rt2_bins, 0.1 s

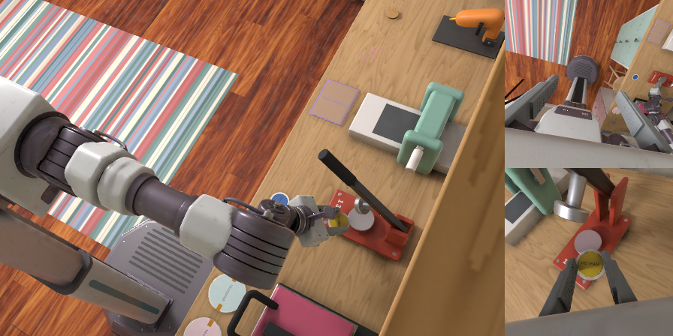R 300 -616 75, 51 -50 -70, -70 -72 0, 41. L 378 -13 567, 0 0 -100, 0 -100 0, 104. Camera -42 -734 1158, 31 31 -90, 48 -87 -14

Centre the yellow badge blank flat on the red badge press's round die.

0 130 126 127 128 128 128 165 128 128 128 128 128 128 0
